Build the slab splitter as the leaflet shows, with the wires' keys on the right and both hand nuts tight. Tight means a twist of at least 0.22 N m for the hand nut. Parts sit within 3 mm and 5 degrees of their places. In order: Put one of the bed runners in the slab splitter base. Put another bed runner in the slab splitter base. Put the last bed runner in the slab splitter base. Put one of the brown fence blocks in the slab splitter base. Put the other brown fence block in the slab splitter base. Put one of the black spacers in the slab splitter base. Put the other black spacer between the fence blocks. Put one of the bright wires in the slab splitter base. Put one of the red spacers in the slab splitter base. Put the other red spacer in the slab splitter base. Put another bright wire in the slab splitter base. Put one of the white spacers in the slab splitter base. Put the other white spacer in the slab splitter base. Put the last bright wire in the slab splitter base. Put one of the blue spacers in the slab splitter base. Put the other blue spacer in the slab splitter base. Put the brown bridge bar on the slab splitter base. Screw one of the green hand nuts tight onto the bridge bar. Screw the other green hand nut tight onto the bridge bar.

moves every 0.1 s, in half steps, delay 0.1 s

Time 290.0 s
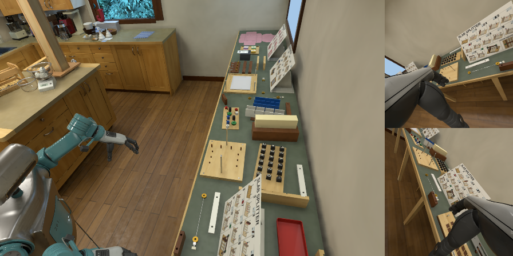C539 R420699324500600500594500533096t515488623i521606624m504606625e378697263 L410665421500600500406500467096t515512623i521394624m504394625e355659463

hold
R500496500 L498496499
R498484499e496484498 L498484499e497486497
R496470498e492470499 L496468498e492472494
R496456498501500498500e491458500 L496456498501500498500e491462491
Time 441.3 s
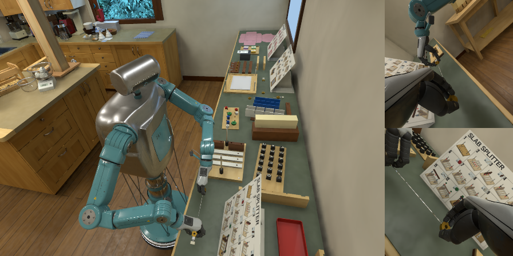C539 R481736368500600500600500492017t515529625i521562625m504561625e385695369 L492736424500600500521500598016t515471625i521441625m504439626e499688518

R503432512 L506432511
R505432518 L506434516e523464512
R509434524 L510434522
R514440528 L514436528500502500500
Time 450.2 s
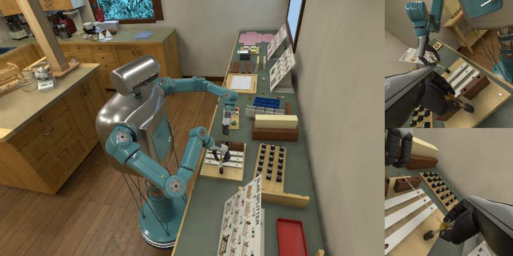C539 R519721458502600500599498490017t514530625i521562625m503561625e463694397 L532721513502600499524500597015t516471625i522442625m504439625e493675588

R500520500 L500520500
R500520500 L501520498
R500520500 L501522498
R500518500 L498520499
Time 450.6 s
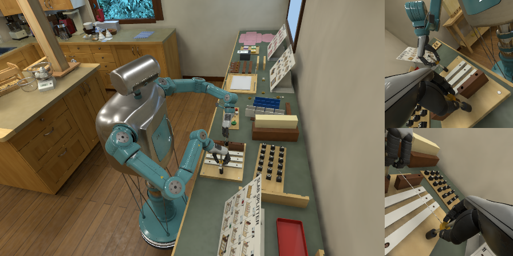C539 R519726458502600500599498490017t514530625i521562625m503561625e462696396 L532726513502600499524500597015t516471625i522442625m504439625e493677588

R500512500 L498512499
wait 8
Rt501513497i500492498m501496499 Lt496487496i499505498m500505498
Rt500502500i500499500m500499500 Lt499498500i500501500m500501500
Rt500499500i500501500m500501500 L500502500t500501500i500499500m500499500
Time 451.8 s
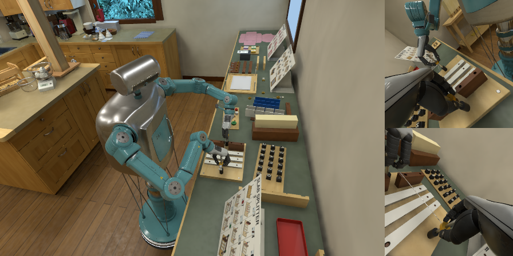C539 R519728458502600500599498490017t514529625i521562625m503561625e461697396 L532728513502600499524500597015t516471625i522442625m504439625e492678588

Rt500499500i500501500m500501500 Lt500501500i500498500m500498500
Rt500499499i500502499m500502499 L500500500500500500500t499501500i500498500m500497500
Rt500498500i500503500m500503500 Lt499502500i500497500m500497500
Rt500494499i500507500m500507500 Lt499506499i500492500m501491500
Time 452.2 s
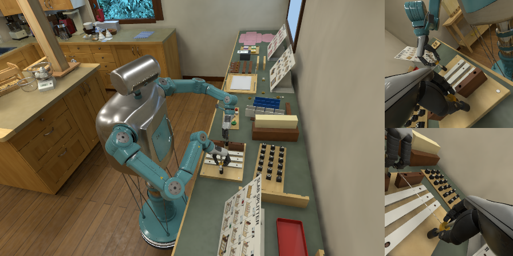C539 R519728458502600500599498490022t514527625i521564625m503563625e461697396 L532728513502600499524500597019t517473625i522440625m504438625e493678588

Rt501495499m500507500 Lt499507499i500491501m501490500
Rt501497500 Lt499503499i499493500m501490500
Rt501500500m501502500 Lt499500500i499496500
R500490500e507490499 L498490499m500496500
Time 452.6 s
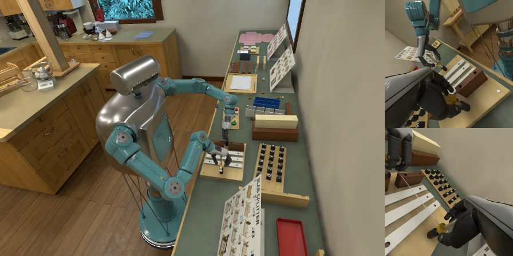C539 R519728458502600500599498490033t515522624i521570625m503570625e461697396 L532728513502600499524500597034t516479624i522431625m505429625e493678588

R501466498e514480498 L500466500
R501444498 L499442502t500499500m500499500
R502434501 L501434503m500503500e508470508
R502434501 L499436502m500504500e508470506
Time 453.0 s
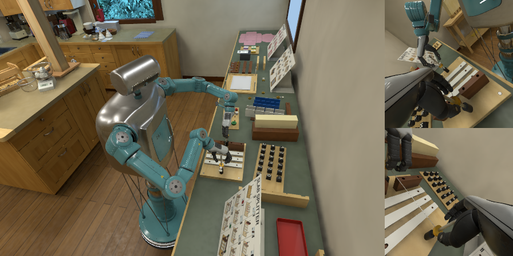C539 R519721457502600500599498490033t515523624i521571625m504571625e463694396 L532721513502600499524500597036t515478625i521429625m505425625e493676588

R502434501 L500438500
R499442502 L498446499
R500468500 L500470500
hold
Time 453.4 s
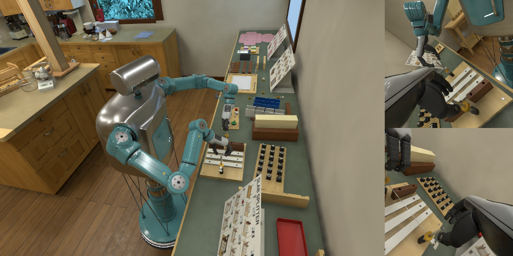C539 R520708458502600500599498490033t515523624i521571625m504571625e468688398 L532709513502600499524500597033t515477625i521429625m505429625e495671589

hold
hold
hold
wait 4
L500514500t500496500i500503500m500503500
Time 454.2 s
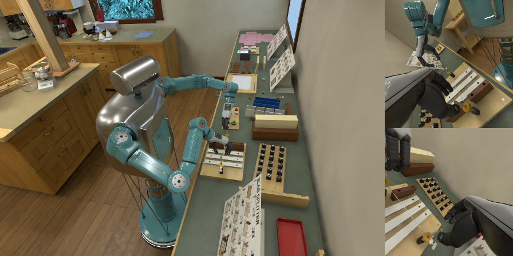C539 R520706458502600500599498490033t515523624i521571625m504571625e468688398 L532707513502600499524500597033t515477625i521429625m505429625e495670589

L500528500t500495500i500508500m500509500
L503534499t500495500i500506500m500507500
L502532501t500495500i500504500
L502532501t500495500i500503500m500503500
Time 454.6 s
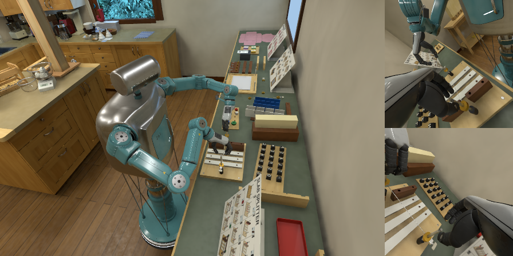C539 R520706458502600500599498490033t515523624i521571625m504571625e468688398 L532713513502600499524501597022t515473625i521436625m505436625e494672589

L502532501t500500499i500499500m499500500
L503532499t500495498i500503499m500502499
L503530499t500498500i500502500m500501500
L503520499t500495499i500503499
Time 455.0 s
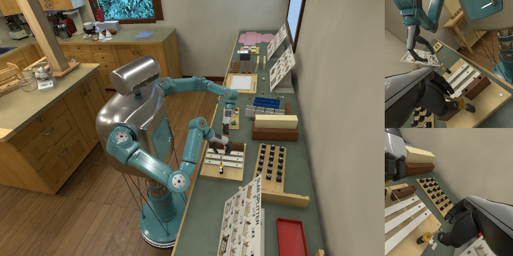C539 R520706458502600500599498490033t515523624i521571625m504571625e468688398 L533720513502600499524500597016t516468623i521437625m504438625e494675588

Lt501489497i500506498m500503499
Lt501483495i499510497m500506498
Lt501487496m500505498
Lt501490497i500504499
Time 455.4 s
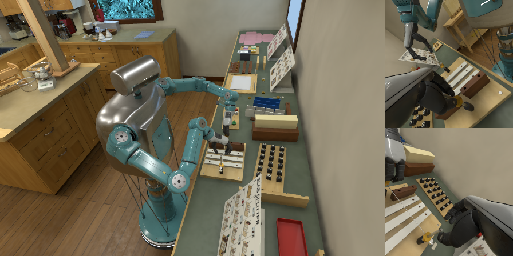C539 R520706458502600500599498490033t515523624i521571625m504571625e468688398 L533722513502600499524500597003t516462622i521445623m504442624e494676588

R498500499 Lt499508502i501492503m500496502
Lt499509502i501491503
Lt499509502i501491503
Lt500504501i500498500
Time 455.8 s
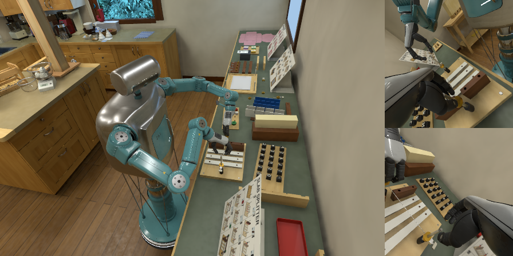C539 R519706458502600500599498490033t515523624i521571625m504571625e468688398 L533721513502600499524500597014t515468624i521438626m504440625e494676588

Lt500497500i500504499m500502500
L500502500t501493499m500501500
L500504500t500497500i500502500m500501500
L500506500t500496499i500501500m500501500
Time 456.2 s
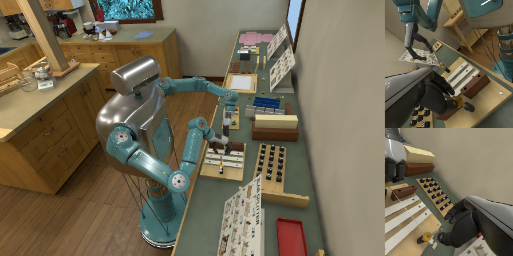C539 R519706458502600500599498490033t515523624i521571625m504571625e468688398 L533722513502600499524500597010t515466624i521441625m504440625e494676588

L500508500t501491497i499505498m500503499
L500514500t501485495i499509497m500505498
L500522500t501488496i499507497
L499528497t500493498i500501500m500501500
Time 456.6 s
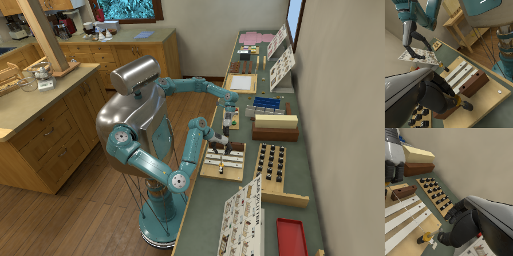C539 R519706458502600500599498490033t515523624i521571625m504571625e468688398 L533724513502600499524500597001t516461623i521446623m504444624e493676588

L500528496t500496499
L500520496i500499501
Lt499497499i500499500m500499500
Lt499499499i500498500
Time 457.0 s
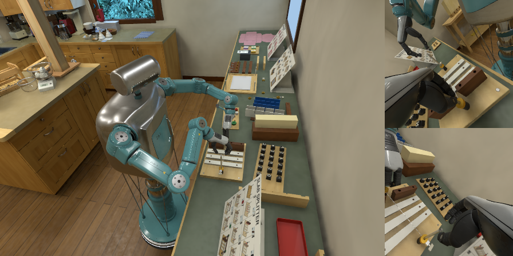C539 R519706458502600500599498490033t515523624i521571625m504571625e468688398 L533728513502600499524500597001t517461623i521445624m504444624e493678588

Lt499500500i500497501m500498501
Lt498504501i501496502m500498501
Lt498504502m500498501
hold
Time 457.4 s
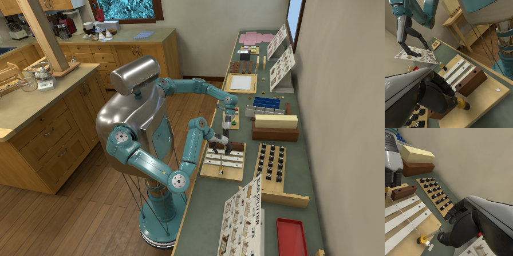C539 R519706458502600500599498490033t515523624i521571625m504571625e468688398 L533728513502600499524500597007t516464624i521442625m504442625e493678588

Lt498502501
Lt500499500
L500498500t500500499i500499500m500499500
R487492481499494502500 L500478500t501505499i500494500m500493500
R469480458499484502500 L502450501t500510500i500489500m500489500
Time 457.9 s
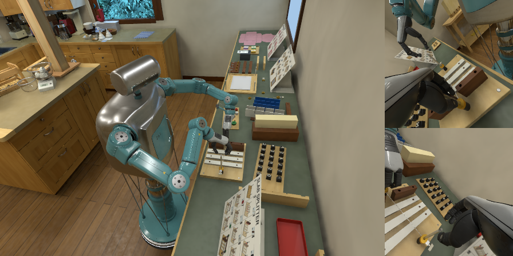C539 R519706457502600500599498490033t515523624i521571625m504571625e468688398 L533728513502600499524500597010t515466624i522440625m504441625e493678587

R458478442500480500500 L500436500
R457484439500478500500e452490426 L498434499t500506500e506470505
R459490440499478502500e448488426 L500436500
R461490441501478503500 L502436501
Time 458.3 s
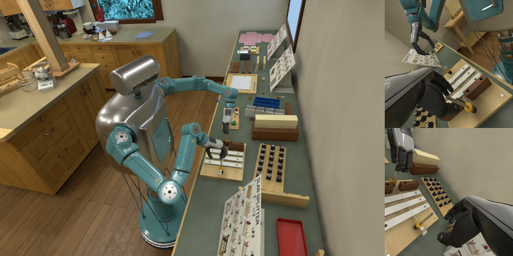C539 R511702445502600499600498505033t515523624i521571625m504571625e461686385 L533715513502600499524500597030t515476624i522430625m504430625e494674588

R472494459501486503500 L500458500
L500482500
hold
hold
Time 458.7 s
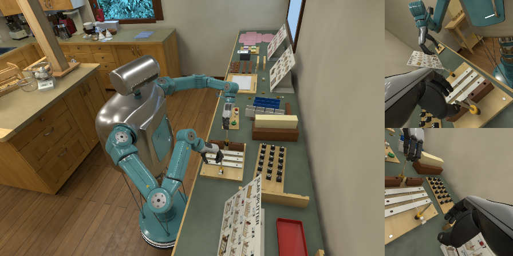C539 R506701439501600500599499514033t515523624i521571625m504571625e453685375 L533707513502600499524500597031t515476624i522430625m504430625e495670588

R500500500
hold
R493500490500496500500 L503496508500498500500
R478498466500488500500 L510484531500490500500
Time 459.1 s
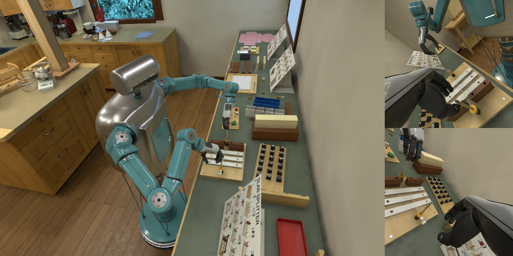C539 R506701439501600500599499514033t515523624i521571625m504571625e453685376 L533707513502600499524500597031t515476624i522430625m504430625e495670588

R465498445500482500500 L518474554500480500500
R460498436500478500500 L520478564500472500500
R460498436500478500500 L522486569500466500500
R460498438499478502500 L522490569500464500500
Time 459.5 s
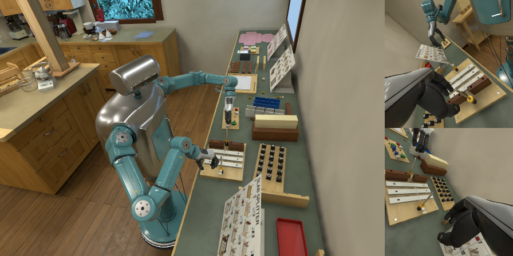C539 R499701427501600500596499527033t515523624i521571625m504571625e441683366 L537703524502600499508501600031t515476624i522430625m504430625e491667594

R460500438499478502500 L523492567500464500500
R460502436501478503500 L524496568500464500500
R461502435501478503500 L524500570500464500500
R461502435499480502500 L522502569500464500500
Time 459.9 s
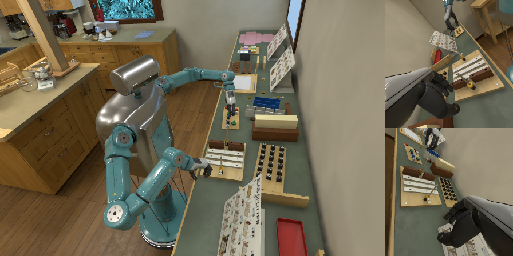C539 R490701414500600500591500542033t515523624i521571625m504571625e421675356 L542702539502600499481501598031t515476624i522430625m504430625e483664603

R460502436500480500500 L520504568500464500500
R460502438500478500500 L520506568500464500500
R466500448499482502500 L521508566500464500500
R484500471499490502500 L523510567500464500500
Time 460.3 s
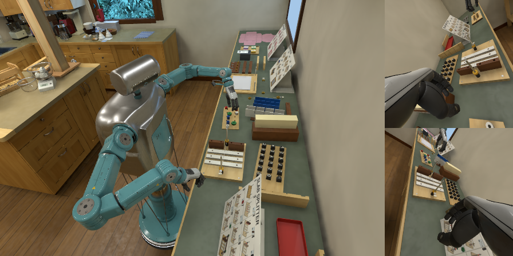C539 R482701401500600500583500556033t515523624i521571625m504571625e402660351 L546703553502600499456501590031t515476624i522430625m504430625e475660608

R497500492 L524512568500464500500
L524512568500464500500
R500500500 L523514567500464500500
L521514566500464500500
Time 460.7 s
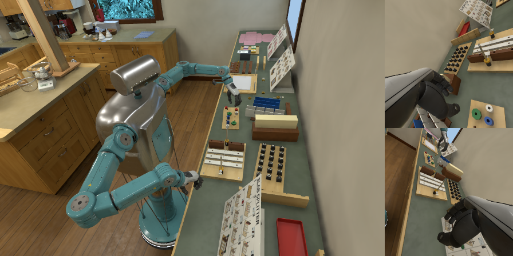C539 R481701398500600500581500558033t515523624i521571625m504571625e398656351 L551705568501600499434501575031t515476624i522430625m504430625e470657611

L521518566502462501500
L520522564502462501500
L518524563500464500500
L518524563500464500500
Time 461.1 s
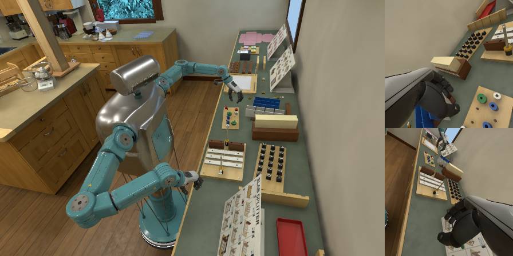C539 R481701398500600500581501558033t515523624i521571625m504571625e398656351 L555709582501600500416500554031t515476624i522430625m504430625e467655613

L520528564500464500500
L519534561500464500500
L519538556501464498500
L517542556501464498500
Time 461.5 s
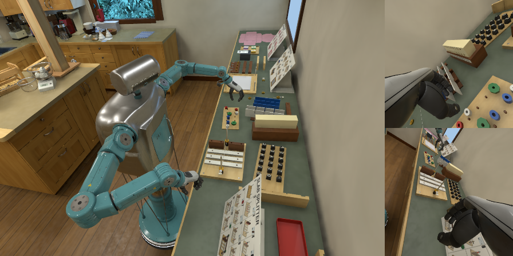C539 R481701398500600500581501558033t515523624i521571625m504571625e398656351 L559716595500600500405501530031t515476624i522430625m504430625e466656613

L515546555502464501500
L513550550502464501500
L510554542500466500500
L509560533500470500500
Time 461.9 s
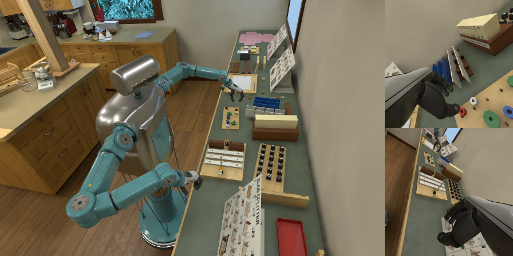C539 R481701398500600500581501558033t515523624i521571625m504571625e398656351 L562726606500600500400500504031t515476624i522430625m504430625e468659612

L508564526500476500500e519522487
L507570518e520524485
L505558513503496499500
L500534504
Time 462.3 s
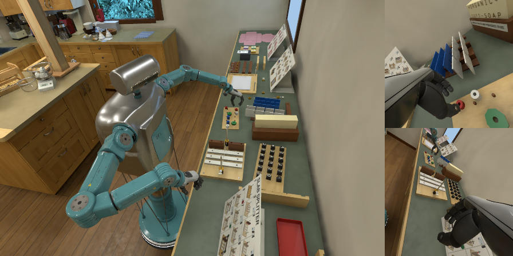C539 R481701398500600500581501558033t515523624i521571625m504571625e398655351 L564740611500600500400500490031t515476624i522430625m504430625e472664609

L499508502
hold
hold
hold
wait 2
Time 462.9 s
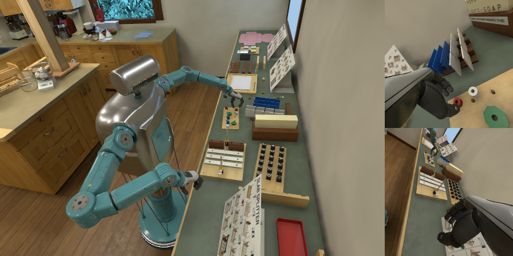C539 R481701398500600500581501558033t515523624i521571625m504571625e398656351 L564742611500600501401500490031t515476624i522430625m504430625e473666608

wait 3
L499510502
L501520503
L502526501
L502524501
L500524500498500499500
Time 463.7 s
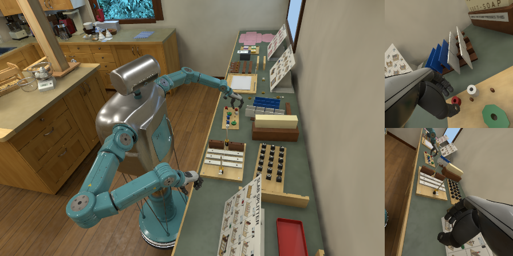C539 R481701398500600500581501558033t515523624i521571625m504571625e398656351 L564745612500600501401500490031t515476624i522430625m504430625e474668607

L500522500
L500514500
hold
hold
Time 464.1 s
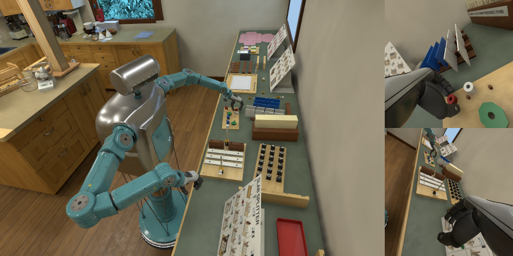C539 R481701398500600500581501558033t515523624i521571625m504571625e398656351 L564749612501600500401500490031t515476624i522430625m504430625e475670606

Lt500497500i500503500m500503500
Lt500495500i500505500m500505500
Li500505500
Lt500495500i500505500m500505500
Lt500495500i500505500m500505500
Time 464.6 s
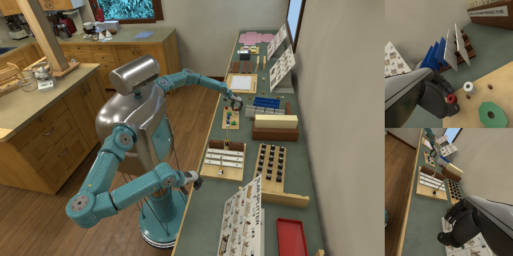C539 R481701398500600500581501558033t515523624i521571625m504571625e398656351 L564749612500600500401500490025t515475624i522434626m504434625e475670606

Lt500495500i500506500m500505500
Lt500494500i500506500m500505500
Lt500493500i500506500m500505500
Lt500497500i499501500m500505500
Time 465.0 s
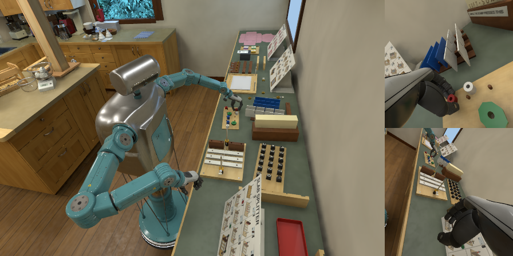C539 R481701398500600500581501558033t515523624i521571625m504571625e398656351 L564749612500600500401500490017t515473625i522440626m504440625e475670606

Lt501493498i499504498m500501499
Lt501486496i499507497m500502498
Lt502480494i499511496m500504497
Lt502480494i499512496m500505498
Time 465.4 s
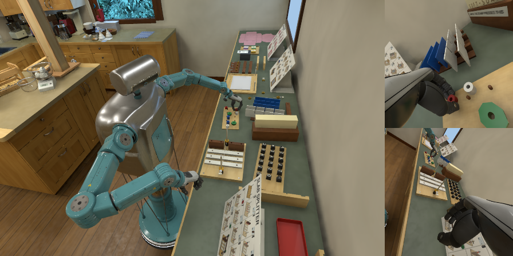C539 R481701398500600500581501558033t515523624i521571625m504571625e398656351 L564749612500600500401500490015t515472625i521441625m504441625e475670606

hold
hold
Li499513495
hold
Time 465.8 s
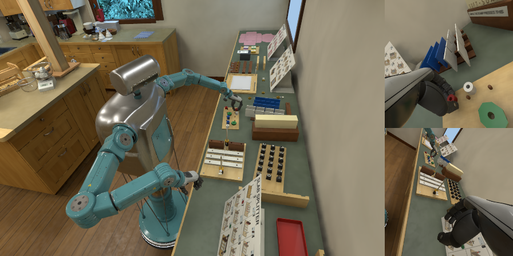C539 R481701398500600500581501558033t515523624i521571625m504571625e398656351 L564749612500600500401500490013t515470625i521441626m504442625e475670606

hold
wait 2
L500474500
L500444500
L499416497t501483495i500511496
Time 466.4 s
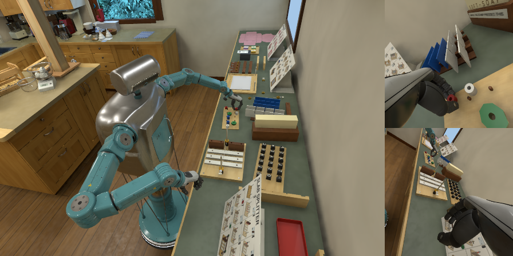C539 R481701398500600500581501558033t515523624i521571625m504571625e398656351 L564746612500600500401500490013t515470625i521442626m504442625e474669607

L498408490500502500500t500486496i500509497m500504498
L496406480500506500500
L491412472499510502500
L487418459499512502500t501484496i499510497m501505498
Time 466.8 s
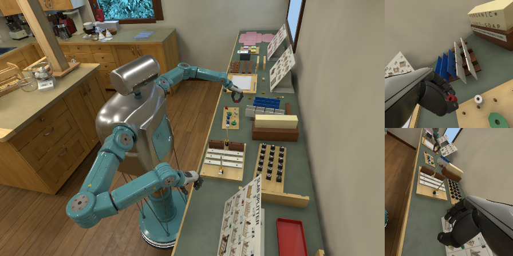C539 R481701398500600500581501558033t515523624i521571625m504571625e398656351 L563727609501600500400501493012t514469624i522443625m503441625e470661611

L485424445500514500500t501484495i499509496m501507497
L482432433498514499500t501483495i499509497m501508497
L478442427497512501500t501484495
L475450423499512502500
